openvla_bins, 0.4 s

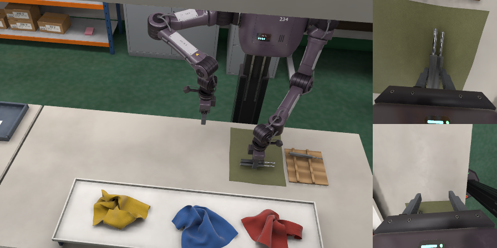R 81 -37 1604, -3 70 72, 9 -71 69, 70. L 321 184 1646, -3 69 72, -7 72 -69, 32. Base. Camera 2130, 3 -69 -72

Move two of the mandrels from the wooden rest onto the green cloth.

128 128 128 128 128 128 162 128 130 130 128 128 128 0 128 128 128
